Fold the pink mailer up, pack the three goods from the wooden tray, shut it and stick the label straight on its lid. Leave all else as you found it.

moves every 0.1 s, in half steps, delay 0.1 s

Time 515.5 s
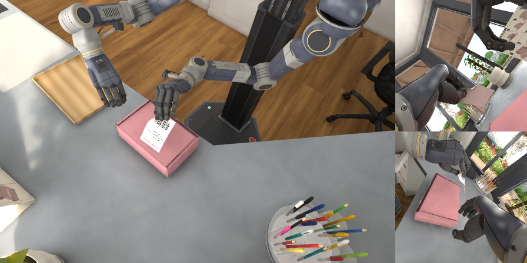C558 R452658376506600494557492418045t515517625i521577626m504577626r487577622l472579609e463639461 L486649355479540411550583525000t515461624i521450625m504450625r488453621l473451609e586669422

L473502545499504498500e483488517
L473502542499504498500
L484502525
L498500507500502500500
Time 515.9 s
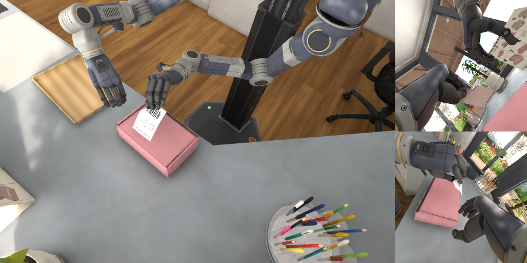C558 R452657376506600494557492419045t515517625i521577626m504577626r487577622l472579609e463639461 L480650364477540411551582523000t515461624i521450625m504450625r488453621l473451609e583667425

hold
hold
hold
hold
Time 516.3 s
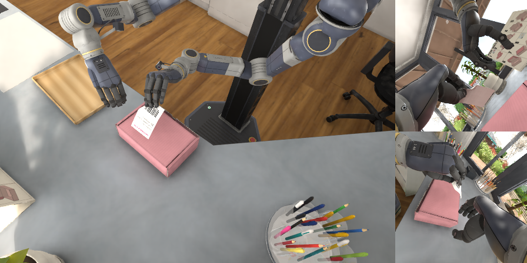C558 R452658376506600494557492418045t515517625i521577626m504577626r487577622l472579609e463639461 L480650364476540411552582523000t515461624i521450625m504450625r488453621l473451609e584667425

R505502490501494502500t500502500i500499500m500499500r500495500l500495500 L503504500
R508506479501488504500t501509499i500495499m500497499 L503510500
R507508475501486504500t500503500i500496500m500496500r500497500 L503514497
R506506476503486503500t500507499i500496500m500497500r500499500 L503514497
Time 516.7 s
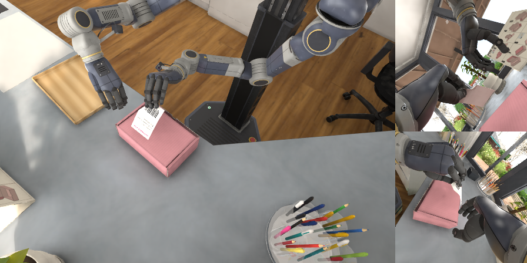C558 R453659372504600496564494424036t515522624i521573625m504573625r487573622l472574609e463637457 L480653363476540411552582523000t515461624i521450625m504450625r488453621l473451609e584667424

R506506479503486503500t501517496i500491499m500494499 L504514499
R504506478502488506500t500504500i500498500m500499500 L504512502
R506508476504488505500t500495501i500502500 L503512503
R507508475503486503500 L501512502
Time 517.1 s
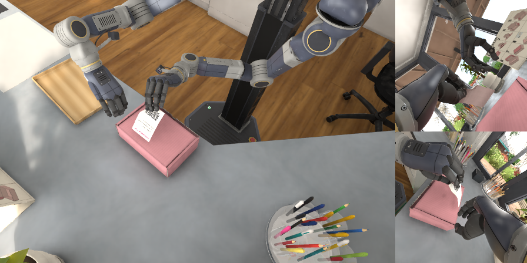C558 R453661367502600498571497429027t516528624i521569625m504571625r487573622l472574609e463633450 L480655364476540411552582523000t515461624i521450625m504450625r488453621l473451609e585668423

R507508475503486503500 L502512499
R507506478501488504500 L503512500
R505502488500492503500
hold
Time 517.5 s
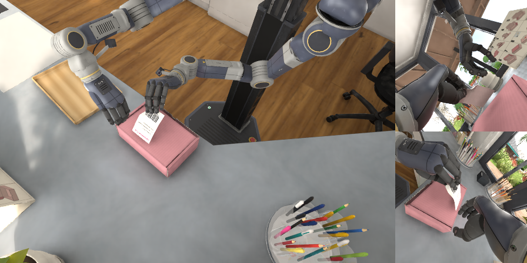C558 R454663363500600500577499436034t515523624i521572625m504572625r487573622l472574609e463630444 L480658364476540411552582523000t515461624i521450625m504450625r488453621l473451609e585668423

hold
hold
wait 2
L504498499
hold
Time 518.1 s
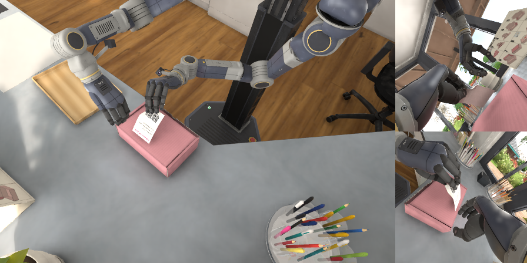C558 R454662363500600499577499436034t515522624i521572625m504572625r487573622l472574609e463630444 L480658364476540411552582523000t515461624i521450625m504450625r488453621l473451609e585668423

hold
hold
L501502502
L501506502
L501508502500502500500
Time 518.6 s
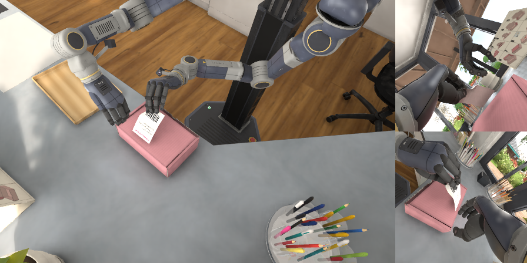C558 R454663363500600499577499436034t515522624i521572625m504572625r487573622l472574609e463630444 L480659364476540411552582523000t515461624i521450625m504450625r488453621l473451609e585668422

L501510502
L500510503
L500510503
L504508505500502500500
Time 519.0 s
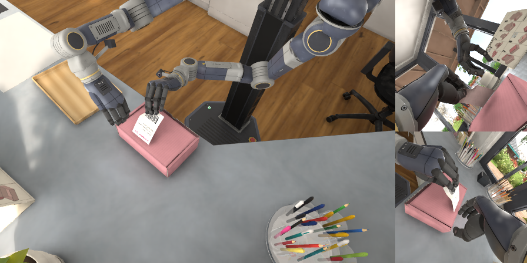C558 R454662363500600499577499436034t515522624i521572625m504572625r487573622l472574609e463630444 L480661364476540412552582523000t515461624i521450625m504450625r488453621l473451609e585669422

L507508505
L508508506
L508508506
L505506506e501498507
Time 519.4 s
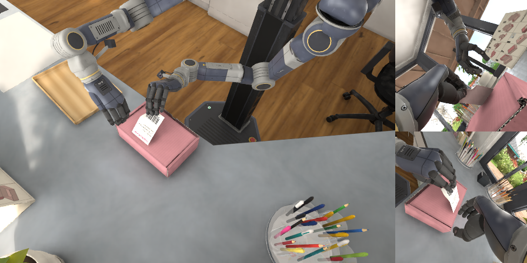C558 R454662363500600499577499436034t515522624i521572625m504572625r487573622l472574609e463630444 L481663365475540412552582522000t515461624i521450625m504450625r488453621l473451609e587669421

L505506506
L505506506
L507508505
L507508505
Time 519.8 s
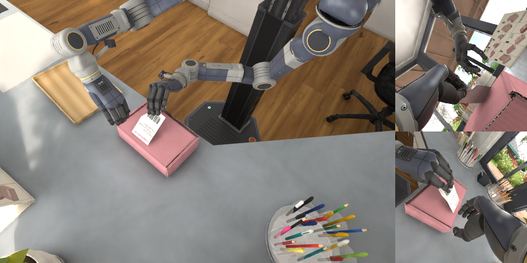C558 R454662363500600499577499436034t515522624i521572625m504572625r487573622l472574609e463630444 L481665367475540412552582522000t515461624i521450625m504450625r488453621l473451609e588669422

L507506505
L508506506
L507508508
L507508505
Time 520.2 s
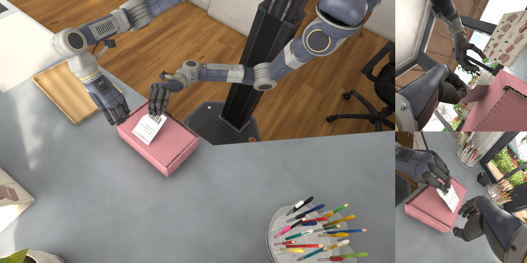C558 R454662363500600499577499436034t515522624i521572625m504572625r487573622l472574609e463630444 L482667368475540412552582522000t515461624i521450625m504450625r488453621l473451609e589670421

L507508502
L505510503
L507508505
L507508505
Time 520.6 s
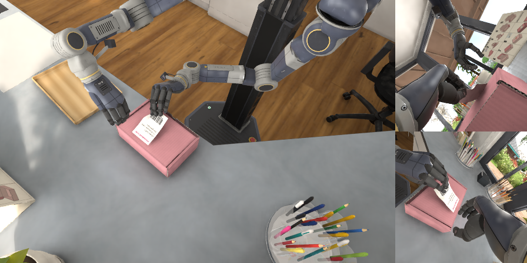C558 R454663363500600499577499436034t515522624i521572625m504572625r487573622l472574609e463630444 L483669369475540412552582522000t515461624i521450625m504450625r488453621l473451609e590670421

L505508503
L505508503
L505510503
L505512503
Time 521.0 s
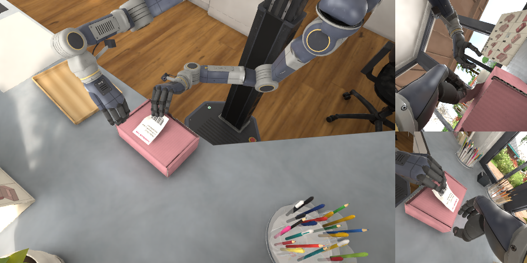C558 R454662363500600499577499436034t515522624i521572625m504572625r487573622l472574609e463630444 L484671369475540412552582522000t515461624i521450625m504450625r488453621l473451609e591671420

L504508502
hold
L503500500
hold
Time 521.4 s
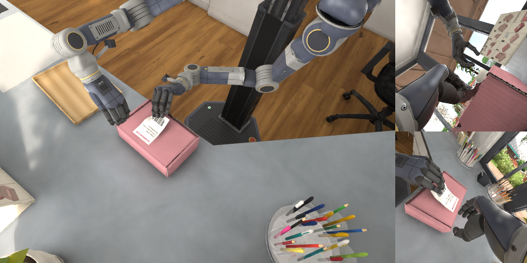C558 R454662363500600499577499436034t515522624i521572625m504572625r487573622l472574609e463630444 L484672370475540412552582522000t515461624i521450625m504450625r488453621l473451609e591671420

hold
R520502490501500502500
R537506481e505504493
R542508481
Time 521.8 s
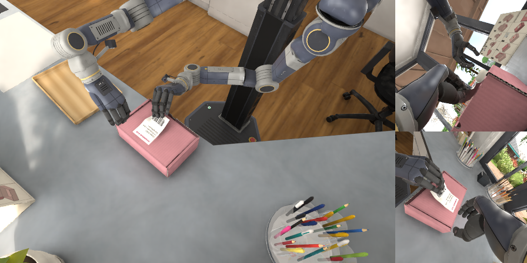C558 R457663361500600500577500436034t515522624i521572625m504572625r487573622l472574609e464630443 L484673370475540412552582522000t515461624i521450625m504450625r488453621l473451609e591671420

R539508481
R539510481
R539512481
R540512478
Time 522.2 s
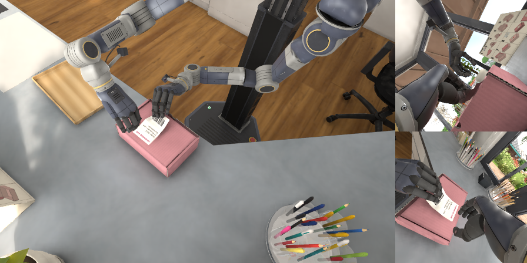C558 R465665357500600500577500436034t515522624i521572625m504572625r487573622l472574609e466633441 L484673370475540412552582522000t515461624i521450625m504450625r488453621l473451609e591671420

R540512478
R535518482
R529526488
R519530491500500500500
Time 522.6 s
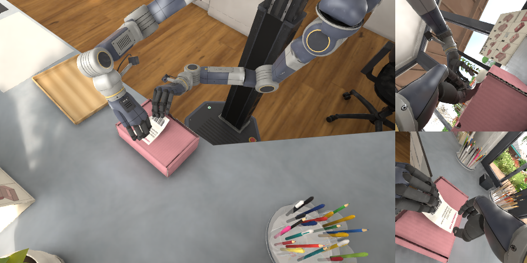C558 R473669353500600500577500436034t515522624i521572625m504572625r487573622l472574609e469636439 L484673370475540412552582522000t515461624i521450625m504450625r488453621l473451609e591671420

R512532495
R506520498
hold
hold
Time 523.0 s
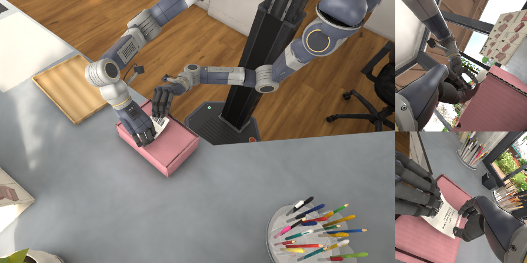C558 R475675351500600500577500436034t515522624i521572625m504572625r487573622l472574609e470637438 L484673370475540412552582522000t515461624i521450625m504450625r488453621l473451609e591671420

hold
hold
R501500502
R501502502
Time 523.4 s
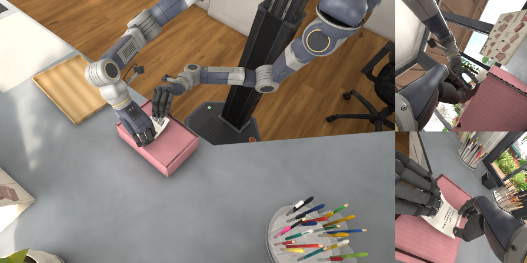C558 R475675351500600500577500436034t515522624i521572625m504572625r487573622l472574609e470637438 L484673370475540412552582522000t515461624i521450625m504450625r488453621l473451609e591671420

R503504500
R503504500
R504504502
R503504500
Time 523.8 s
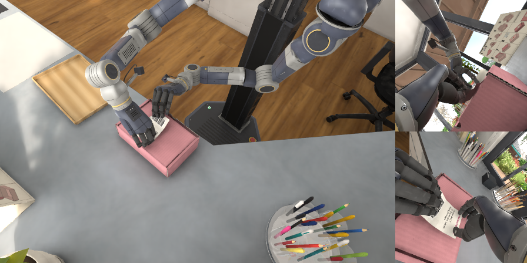C558 R475676351500600500577500436034t515522624i521572625m504572625r487573622l472574609e470638438 L484673370475540412552582522000t515461624i521450625m504450625r488453621l473451609e591671420

R503504500
R503504500 Lt502495499i500502500
R501504502
R501504502
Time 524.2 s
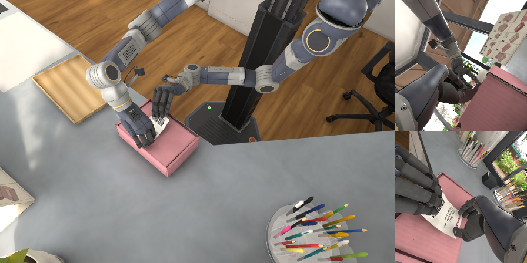C558 R475677351500600500577500436034t515522624i521572625m504572625r487573622l472574609e470638438 L484673370475540412552582522000t515461624i521450626m504450625r488453621l473451609e591671420

R501504502 Lt501495498i500503499m500502499
Rt499499500 Lm500501500
hold
Lt501494498
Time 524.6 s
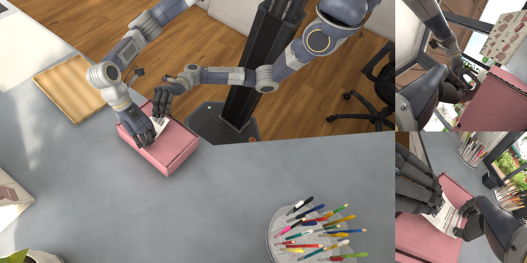C558 R475677351500600500577500436034t515522624i521572625m504572625r487573622l472574609e470638439 L484673370475540412552582522000t515461624i521451625m504451625r488453621l473451609e591671420

Lt501492498i499503499m501502499
L500496500t501496499i500501500m500501500
L497494500t500501500i501500500m499500500
Rt499499501m501500501 L497492500t500502500i500499501m499498500r500498500l500498500
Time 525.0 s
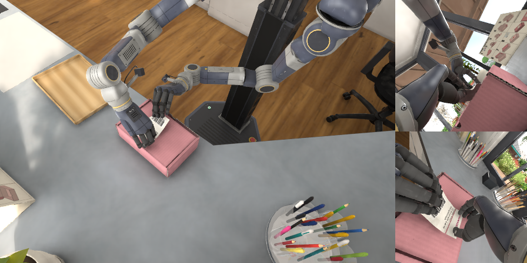C558 R475677351500600500577500436034t515522624i521572625m504572625r487573622l472574609e471638438 L484672370475540412552582522000t515461624i521450625m504451625r488453621l473451609e590671420

L499492498t500503500i500497501m500497500r500497500l500497500
L501492502t501504500i500495501m500495500r500495500l500495500
Rt499498500 L508496509t500508500i500488500m500489500r500488500l500488500
Rt498498500m500501500 L513496518t500510500i499488500m500489500
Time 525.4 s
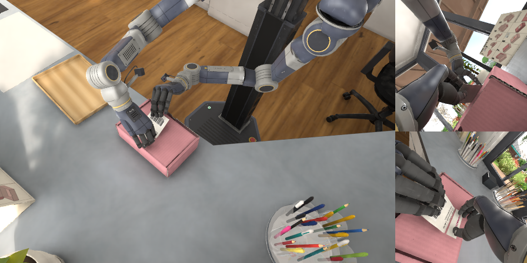C558 R475677351500600500577500436034t516522625i521572625m505571625r487573622l472574609e470638438 L484671370475540412552582522004t516466624i522448626m503447625r488449621l473447609e591671420

L517496522t498509499i499490499r500492500l499490500
L521494524t498507499r500494501l500494500e514506485
L525492523t497504499i500499499m501499500l500497500
L528488520t496502500e519508476
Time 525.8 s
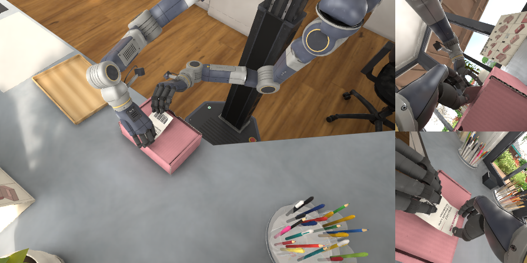C558 R475677352500600500577500436035t516521625i521572625m505572625r487573622l472574609e470638438 L487670374475540412552582522025t517477624i521436626m503437625r488438621l472435609e594672418

Rm499500500 L529484517t497500500
Rt498499499 L524488509t499499500e513506478
L512494505t500497500
hold
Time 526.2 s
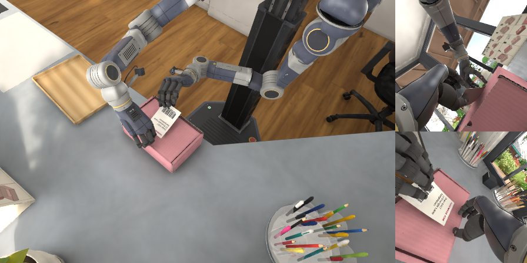C558 R475677352500600500577500436036t515521624i521572625m504571625r487573622l472574609e471638438 L492668377475540412552582522025t514477624i521436625m504437625r488436622l473434609e597673413

Rt498500500 Lt501497500
Rt500503500i500499500
Rt501508499i500496500m500499500 Lt501498500
Rt502514498i500494499m500497500 Lt501498501
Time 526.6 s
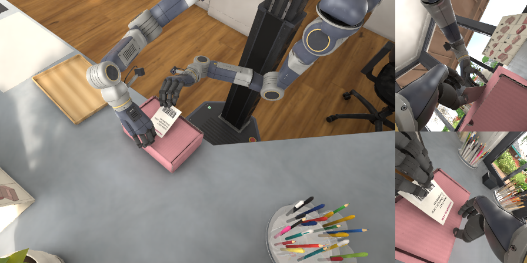C558 R475677352500600500577500436035t514521624i521571625m504572625r487573622l472574609e471638438 L492668377475540412552582522023t514474624i521436625m504437625r488436622l473434609e597673413

Ri500494499
R501504502t500494501i500503500m500501500
Rm500502501 L501500502
Rm500503501
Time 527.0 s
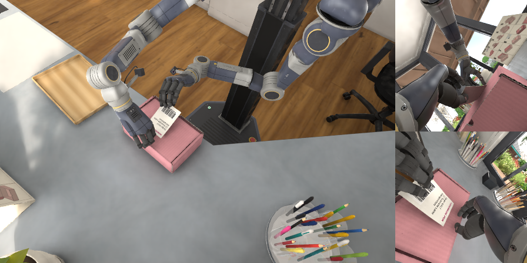C558 R475677351500600500577500436028t516527623i521570625m504570624r487573622l472574609e471638439 L492668377475540412552582522021t515473625i521436625m504437625r488436622l473434609e597673413

Rt499493501i500503501 Lt500501500
Rm500503501
Rt499495501
Rt499496501
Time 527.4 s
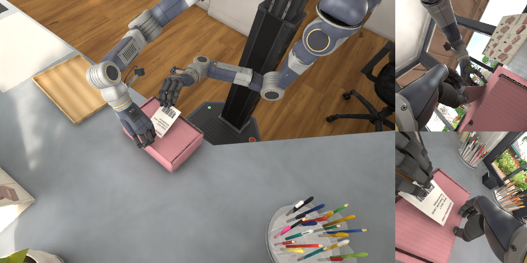C558 R475677352500600500577500436034t515523624i521571625m504571625r487573622l472574609e471638439 L492668377475540412552582522022t515473625i521436625m504437625r488436622l473434609e597673413

Rm500502501
hold
Rm500502501
Rt499496500 Lt500501499
hold
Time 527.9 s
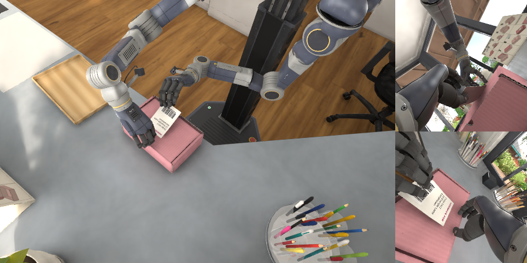C558 R475677352500600500577500436035t515521624i521572626m504572625r487573622l472574609e471638438 L492668377475540412552582522022t515474624i521436625m504437625r488436622l473434609e597673413

Ri501502500
hold
hold
Rt500499500 Lt501500500
Rt500500501i499499500 Lt501500501
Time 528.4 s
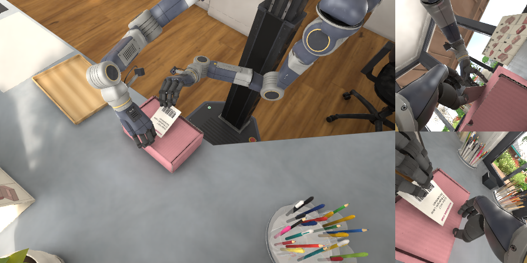C558 R475677352500600500577500436038t515520624i522573625m504572625r487573622l472574609e471638439 L492668377475540412552582522023t515475624i521436625m504437625r488436622l473434609e597673413

hold
hold
Rt500501500i500499500m500502501 Lt500499500
Lt500498500i500501500m500502500r500503500l500503500
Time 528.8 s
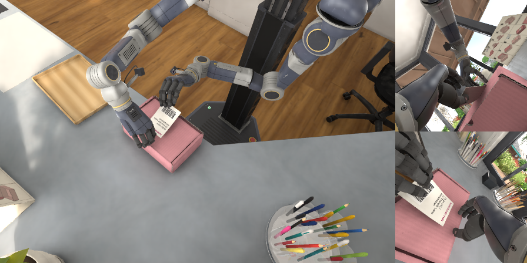C558 R475677352500600500577500436037t515521625i521572625m504572625r487573622l472574609e470638438 L492668377475540412552582522023t516475625i521436625m504437625r488436622l473434609e597673413

Li500504500m500504500r500505500l500505500
L500500497m500504500r500506500l500505500
L499496496i500504500m500505500r500506500l500505500
Rm500501501 L497492497t499500500i500504500m500505500r500506500l500505500e493500495
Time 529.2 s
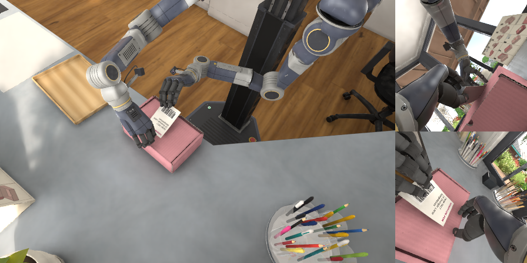C558 R475677352500600500577500436036t515521625i521572625m504572625r487573622l472574609e470638438 L492668376475540412552582522017t516473625i521440625m504441625r488443622l473440609e597673413

Rt500501499 L497490497i500504500m500505500r500506500l500505500
Rt500502499 L498488494i500504500m500505500l500505500
L498488494i500504500m500505500l500504500
L499490496i500505500
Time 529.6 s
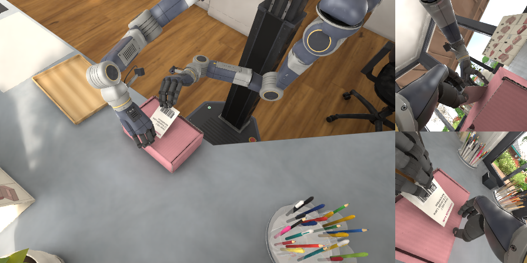C558 R475677351500600500577500436034t515522624i521572625m504572625r487573622l472574609e471638439 L491666376475540412552582522011t515473625i521445625m504448625r488448622l473446609e596673413

Rt500499500 L499490496t500497500m499500500r500502500l500502500
L500490494t501492498i500501499m500500499r500503500l500503500
L499490493t501489497i500501498m500501499
L498492494t501491498
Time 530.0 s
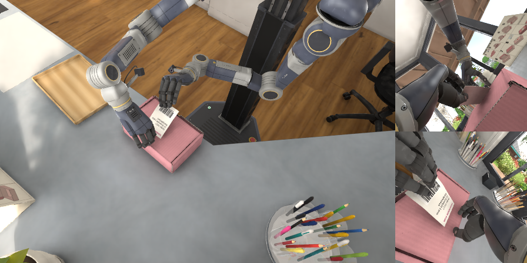C558 R475677351500600500577500436035t515522624i521572625m504572625r487573622l472574609e471638439 L491664375475540412552582522004t515468624i521449625m504449625r488451622l473449610e595673413

L498492494t500494499i500502500m500502500r500502500l500502500
L499492496t500499500i500500501m500501500
Rm499502500 L498492494t499502501
L498490494t500501501i500501500
